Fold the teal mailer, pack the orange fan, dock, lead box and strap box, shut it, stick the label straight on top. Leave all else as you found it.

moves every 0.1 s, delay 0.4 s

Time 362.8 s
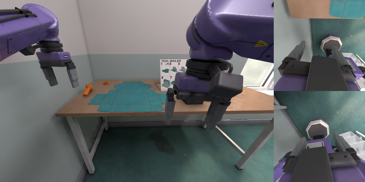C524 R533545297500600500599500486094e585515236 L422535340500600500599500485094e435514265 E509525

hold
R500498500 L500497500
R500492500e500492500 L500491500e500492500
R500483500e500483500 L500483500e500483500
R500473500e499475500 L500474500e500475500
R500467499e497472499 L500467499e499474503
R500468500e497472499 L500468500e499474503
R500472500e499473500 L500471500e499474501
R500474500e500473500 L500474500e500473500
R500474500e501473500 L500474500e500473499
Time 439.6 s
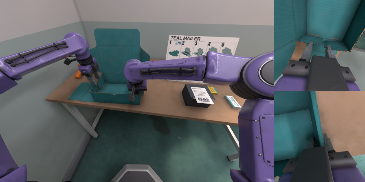C544 R503600347513594532599489492031e568529291 L437586359502599512489512401046e393540282 E501545

hold
hold
hold
hold
R502509502499500495500
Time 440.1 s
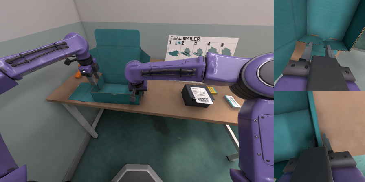C544 R504601347513594532599489492023e568530292 L437586359501599512489512401047e393540282 E501545

R504505502
R504501502499499494500
R503499502499499494490
hold
R501499503
hold
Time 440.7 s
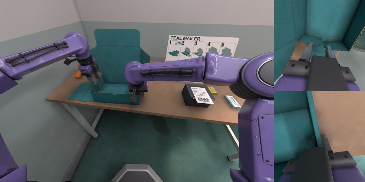C544 R504601347514594532599488491021e568530292 L437586359501599511489512401047e393540282 E501545

hold
R502503502
R502504502500500496490
R502507502
R503509502
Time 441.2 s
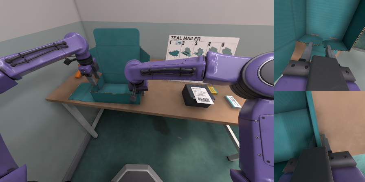C544 R505600347516594532599486492019e568529291 L437586359501599511489512401047e393540282 E501545

R504512502e494504504
R504513502e493504504 L499508503
R504513502e492504504
R505515502
R505516502
hold
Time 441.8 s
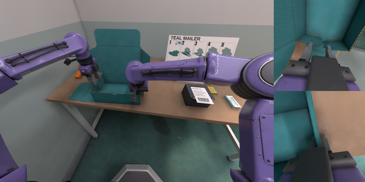C544 R505601347513594532599489492018e569530292 L437586359502599511489512401047e393540282 E501545

hold
R505516502499500493515
R505516503499499494500
R504514503500499495490
R503513504
R503513504
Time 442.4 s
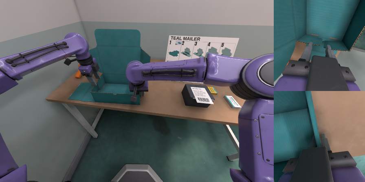C544 R505601347513594532599489491018e570531293 L437586359502599512489512401048e393540282 E501545

hold
hold
R503513504502500498497 L501500503
L502490503
L501478503
L499468502500499500500
